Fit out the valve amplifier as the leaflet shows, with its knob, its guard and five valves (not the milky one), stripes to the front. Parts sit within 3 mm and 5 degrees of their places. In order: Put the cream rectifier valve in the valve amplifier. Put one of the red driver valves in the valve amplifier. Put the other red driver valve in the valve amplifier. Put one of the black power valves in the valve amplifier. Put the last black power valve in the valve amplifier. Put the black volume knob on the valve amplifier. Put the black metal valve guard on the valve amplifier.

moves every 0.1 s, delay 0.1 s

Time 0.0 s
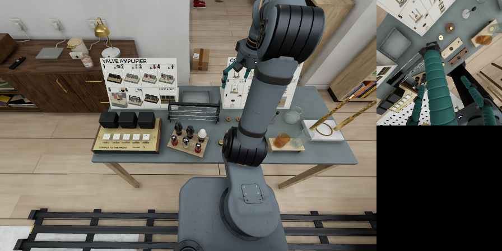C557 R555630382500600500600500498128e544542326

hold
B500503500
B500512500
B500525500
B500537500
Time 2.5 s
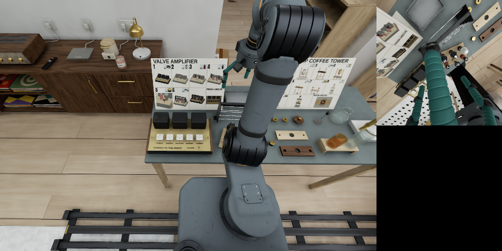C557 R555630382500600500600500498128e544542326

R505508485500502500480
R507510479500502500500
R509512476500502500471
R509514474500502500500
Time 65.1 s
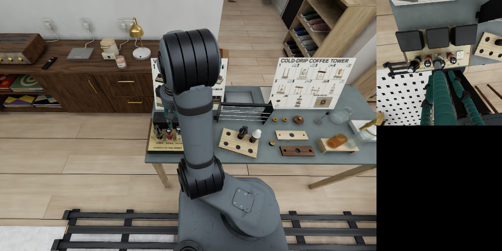C557 R488654355499600501579501561053e498544310

R549503502500486499500
R550504502500486499500
R551504503500485499497
R552504504500485499500
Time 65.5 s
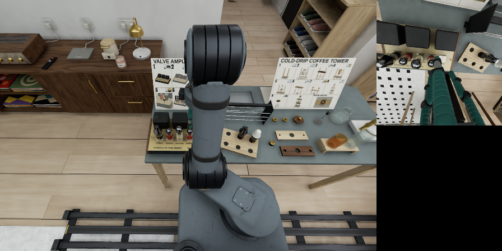C557 R510655356499600500564500577057e508542312

R550503504500485499500
R548503504499486499500
R546505504499486499500
R544507504500487499500
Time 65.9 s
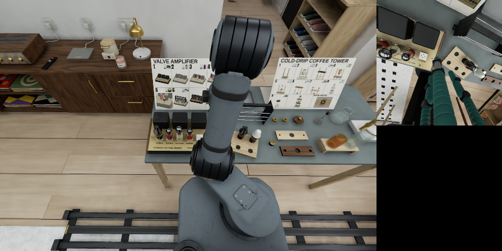C557 R532657358499600500545500589055e520542317

R542507502500488499500
R540507502500489499500
R537507502500490500500
R534507502500492500500
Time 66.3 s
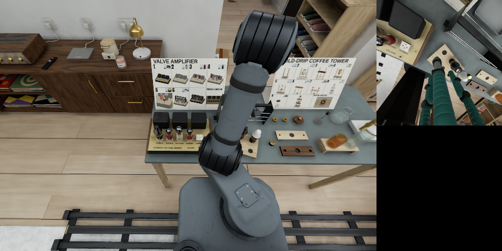C557 R550660359499600500528500596055e532543322

R532508502500494499500e518507509
R530510502500494499500
R526513501500495499500
R524515501501496499500
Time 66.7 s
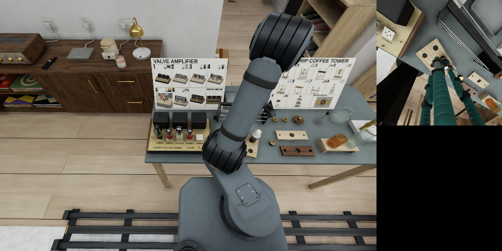C557 R564664360499600500518501598055e542546327

R518516501501497499500
R511516501500498500500
R505517500
R502518500
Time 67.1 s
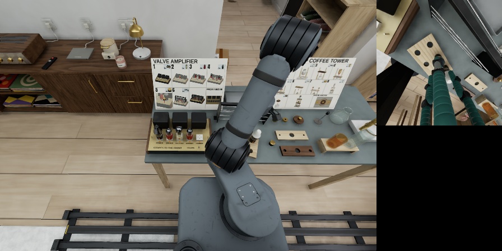C557 R571672360499600499514501599055e550550332

R500518500
R500517500
R500518500
R500520500
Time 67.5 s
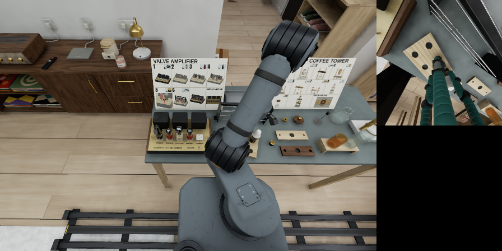C557 R571680360499600499514501599055e554554337

R500518500
R500515500
R500511500
R500508500
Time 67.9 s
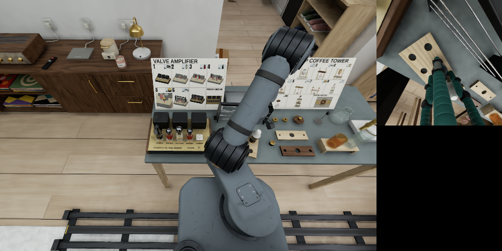C557 R571687360499600499514501599055e557559341

R500504500
R500502500
hold
hold
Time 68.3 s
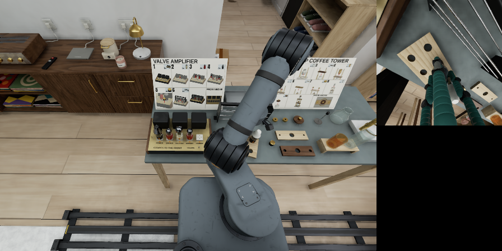C557 R571689360499600500514500599055e558561342

hold
R500500500500500499495
hold
hold
hold
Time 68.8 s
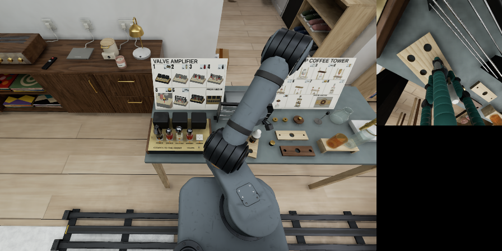C557 R571689360500600500514500599051e557561342

R500500500500500501490
hold
hold
hold
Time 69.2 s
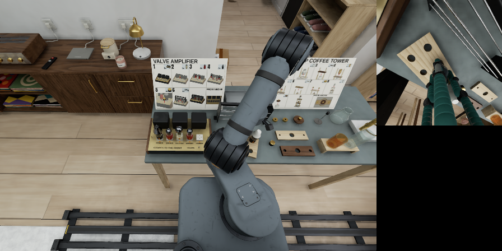C557 R571689360499600500514500599043e558561342

R500500500500500500493
hold
hold
R499500501
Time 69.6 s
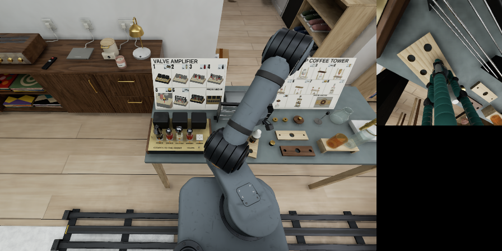C557 R571689360499600500514500599042e558561342

hold
R500500500
hold
hold
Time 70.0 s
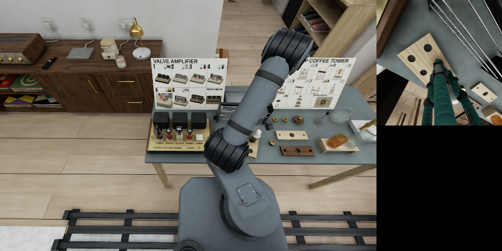C557 R571689360499600500514500599041e558561342

hold
R500498500
R500494500
R500487499
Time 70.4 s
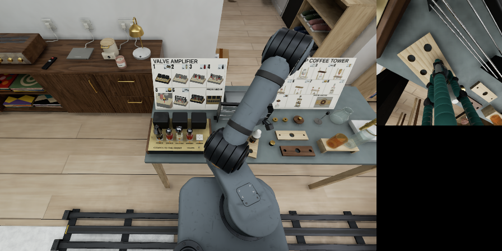C557 R571688360499600500514500599041e557561342

R500481500
R498476500
R495472500500501500500
R487467499500503500500
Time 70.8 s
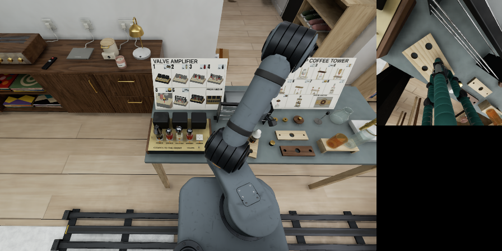C557 R570679360500600500514500599041e554555338

R479464497500506500500
R473473496499508500500
R469484495499509500500
R464491496499510500500
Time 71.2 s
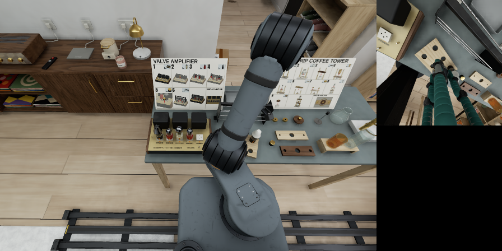C557 R561666359500600500524500597041e543546329

R459493495500511501500
R456493494500512501500
R455493493500513501500
R456495494500513500500
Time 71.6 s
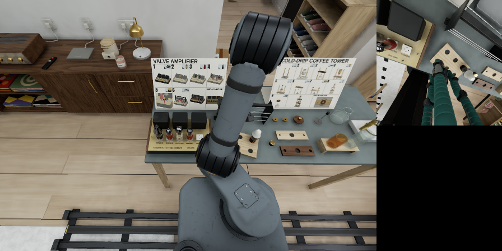C557 R543663357500600500541500591041e530544323

R457498495500511500500
R460500496500509501500
R464502496500508501500
R469505496500508501500
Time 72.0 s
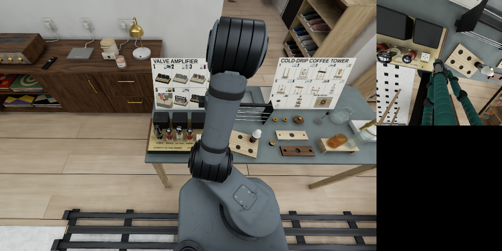C557 R525662354500600500555500583041e519543318

R473508497500507501500
R480510498500504501500
R489511499500502500500
R495512499e495507507
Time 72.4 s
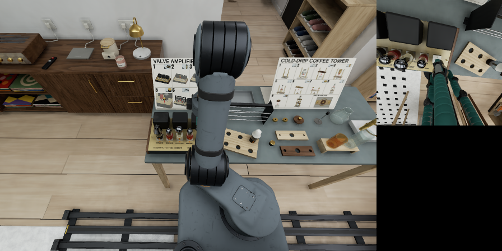C557 R514666353500600500562500578041e512544318

R498513500
R500511500
R501508500
R500504500
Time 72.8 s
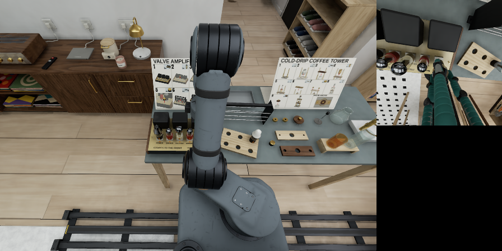C557 R513671353500600500562500578041e511547322

R500501499
hold
R500500500
hold
hold
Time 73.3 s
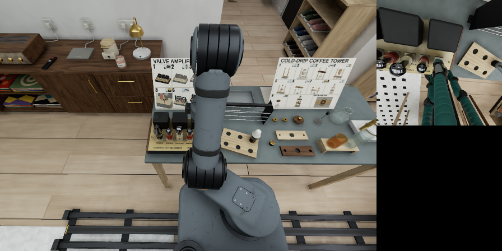C557 R513672353500600500562500578041e511547323

R500500500500501500500
R501501501
R501503501500501500500
R500503501
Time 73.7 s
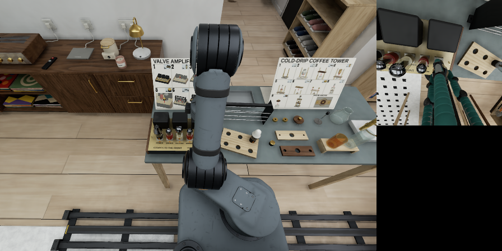C557 R513672353500600500563500578041e511548323

R500503500
R500504500
R500504500
R500504501
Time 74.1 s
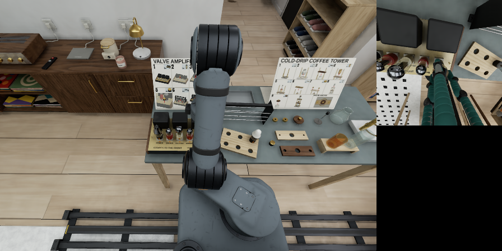C557 R513674353500600500564500577041e511548325

R500504501
R500503501
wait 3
R500503501
R500505500
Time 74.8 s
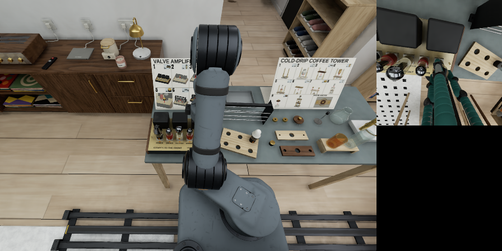C557 R513675353500600500564500577041e511549326

R501506500
R501507500
R501508500
R500508500
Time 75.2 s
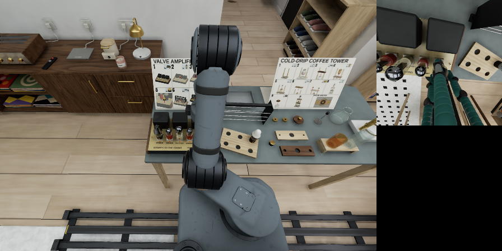C557 R513676353500600500564500577041e512550327

R500508500
R500509500
R500510500
hold
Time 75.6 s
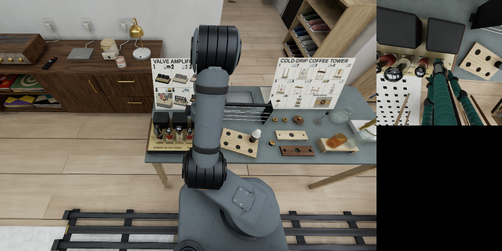C557 R513676354500600500564500577041e511550328

hold
hold
R501510500
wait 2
R501509500
R501508500
R501506500
R501504500
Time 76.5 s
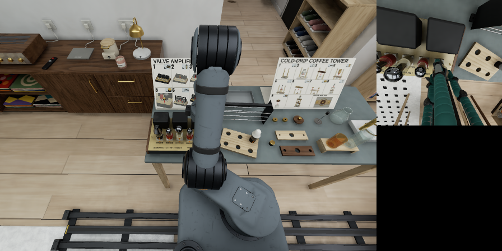C557 R513676354500600500564500577041e512550327

R501502501
R501500501
R501499501
hold
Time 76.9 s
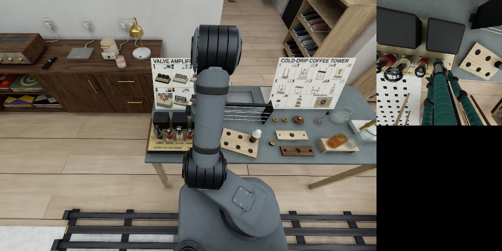C557 R513676353500600500564500577041e512550326

hold
R500498500
hold
hold
R501499500500500500514
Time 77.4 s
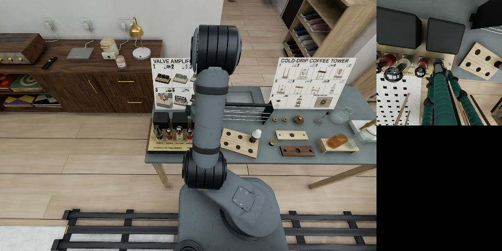C557 R513676353500600500564500577041e512550326

R501499500500500500511
R500498500
R499497500
R499488500
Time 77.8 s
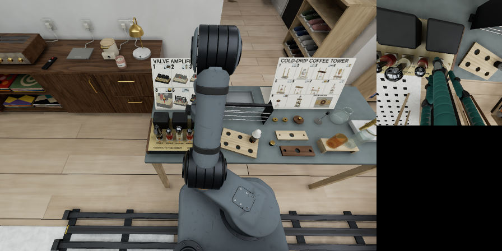C557 R513675353500600500564500577053e511549326

R500478500
R500471500
R500468500
R500472500
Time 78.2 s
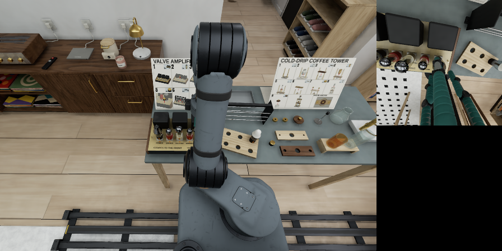C557 R513665353500600500564500577053e511545319

R500479500
R500488500
R500496500
hold
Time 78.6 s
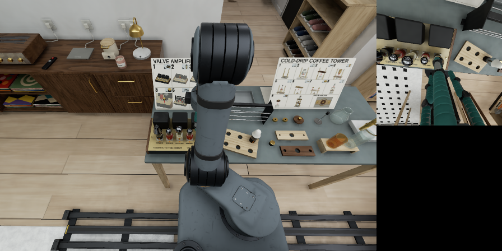C557 R513657353500600500564500577052e511542312

hold
hold
R511499499
R524497499500500500503
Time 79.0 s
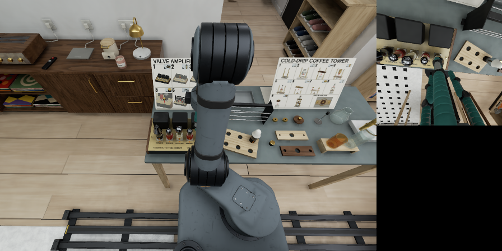C557 R514657353500600500563500577052e511542312

R537496499500501500503
R545495500500500500495
R549497499500500500500
R550500498500500500492
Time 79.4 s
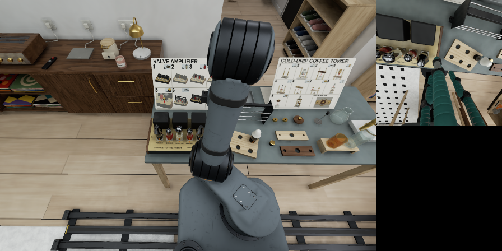C557 R531655353500600500563500577054e518540312

R550502498
R550503499e524504511
R551504500
R551506500
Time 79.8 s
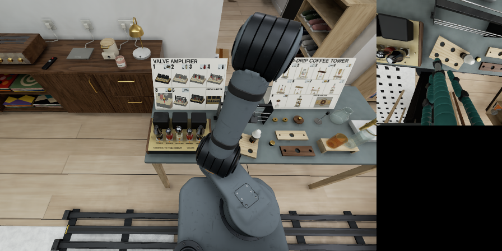C557 R553656352499600500563501577047e530541315

R553507500
R552508499500500499496
R550508499
R548508499
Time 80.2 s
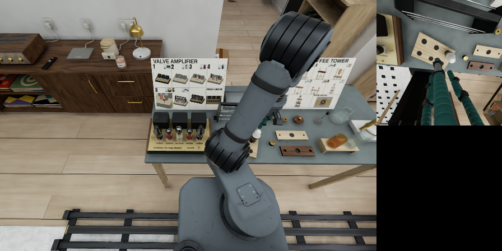C557 R576659352499600500563501577046e545544321

R545509499
R542509499
R538510499
R533511500
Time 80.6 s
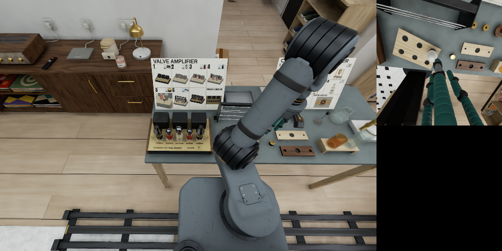C557 R595663351499600500563501577044e561548325

R530514500500500499503
R528517500500501499497
R524520499
R520522499
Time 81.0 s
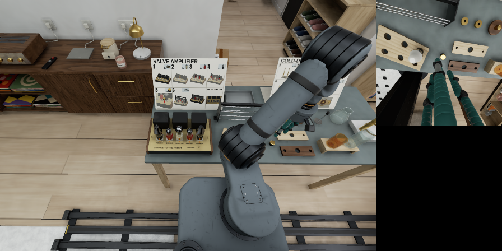C557 R608670351499600499564501577042e574553328

R513523499
R507523500
R502522500
R500522501
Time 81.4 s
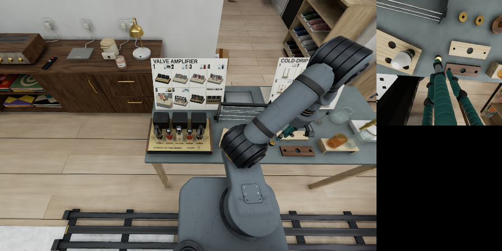C557 R614681351499600499564501577040e582560331

R500523501e506516506
R501523500
R501523500
R501523500
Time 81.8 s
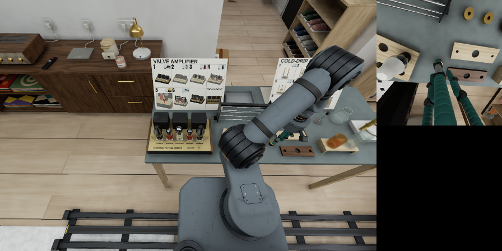C557 R614691351499600500564501577040e586567334

R501522500
R500519500
R500514499
R500509499
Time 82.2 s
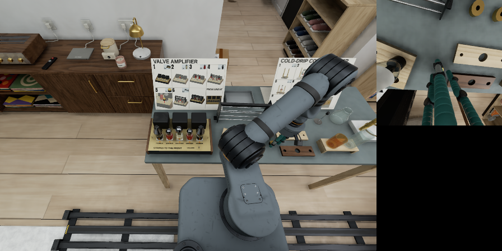C557 R614700351500600500564501577040e590574336

R500505500
hold
R500501501
hold
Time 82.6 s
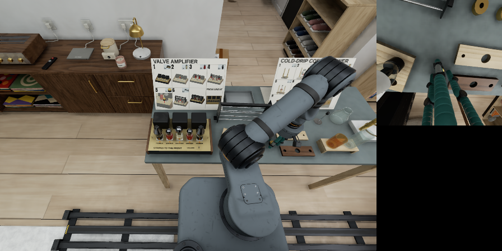C557 R614702351500600500564500577040e591576336

hold
hold
R500500500500499500493
R499501500500500500482
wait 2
